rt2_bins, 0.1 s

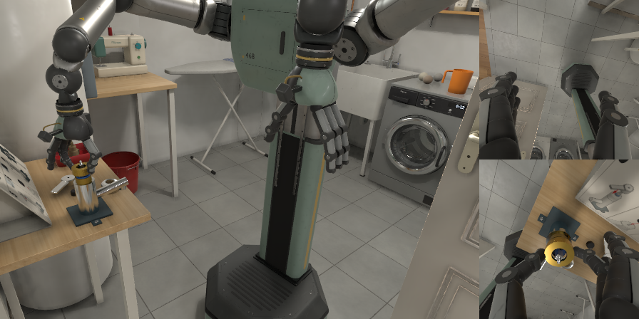R 620 -208 150, 0 0 -100, 46 -89 0, 40, tips 0 -29 145, 23 77 145, 0 28 146, -23 78 145. L 422 332 332, 0 0 -100, 0 -100 0, 126, tips 0 76 145, 23 -74 147, 0 -74 147, -23 -74 147. Base. Camera 913 622 573, -67 -60 -44, -68 73 5

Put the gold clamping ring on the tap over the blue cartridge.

0 128 128 127 128 128 128 205 128 128 128 128 128 128 128 128 128 128 128 128 128 128 128 128 128 128 0 128 128 128 128 128 128 128 128 128 128 128 128 128 128 128
